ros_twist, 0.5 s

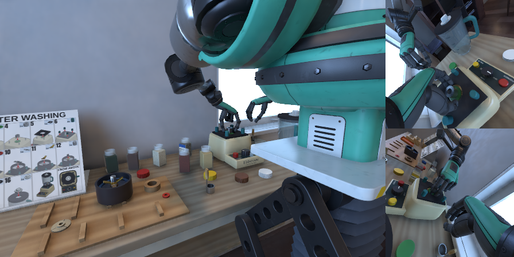R 539 -271 150, 12 24 -96, 42 87 26, 10, tips 15 35 124, 21 59 125, 4 60 125, -12 60 122, -27 62 109. L 523 -114 123, 0 1 -100, 18 98 1, 40, tips 15 -20 124, 24 -74 125, 6 -75 125, -10 -41 63, -22 -40 57. Base. Camera -214 372 343, 90 -37 -24, -38 -92 -3

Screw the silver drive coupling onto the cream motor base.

right_twist: {linear: {x: 0.000, y: 0.000, z: 0.000}, angular: {x: 0.00, y: 0.00, z: 0.00}}
right_gripper: {position: 0.010}
right_thumb: {thumb_x: 0.000, thumb_y: 0.000, thumb_z: 0.000}
right_index: {index_x: 0.000, index_y: 0.000, index_z: 0.000}
right_middle: {middle_x: 0.000, middle_y: 0.000, middle_z: 0.000}
right_ring: {ring_x: 0.000, ring_y: 0.000, ring_z: 0.000}
right_little: {little_x: 0.000, little_y: 0.000, little_z: 0.000}
left_twist: {linear: {x: 0.001, y: 0.001, z: 0.000}, angular: {x: -0.01, y: 0.00, z: 0.78}}
left_gripper: {position: 0.040}
left_thumb: {thumb_x: 0.000, thumb_y: 0.000, thumb_z: 0.000}
left_index: {index_x: 0.000, index_y: 0.000, index_z: 0.000}
left_middle: {middle_x: 0.000, middle_y: 0.000, middle_z: 0.000}
left_ring: {ring_x: 0.000, ring_y: 0.000, ring_z: 0.005}
left_little: {little_x: 0.001, little_y: 0.000, little_z: 0.005}
cmd_vel: {linear: {x: 0.000, y: 0.000}, angular: {z: 0.000}}
